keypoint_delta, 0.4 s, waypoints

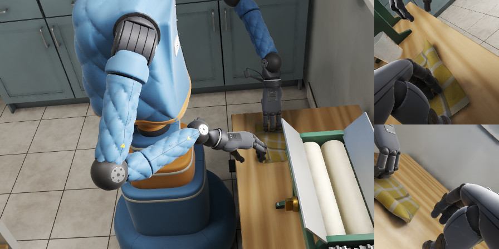R 82 996 924, 28 96 4, 95 -28 12, 40, tips 17 19 123, 26 75 125, 6 75 125, -15 75 121. L 171 1061 1141, 0 100 6, 7 -6 100, 39, tips 17 -19 124, 26 -75 124, 6 -75 124, -15 -75 121. Camera 1080, -8 67 74, 99 12 0

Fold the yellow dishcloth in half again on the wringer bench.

R501500502t500500500i500500500m500500500r500500500 L505503562500499504499499495t500500500i500500500m500500500r500500500
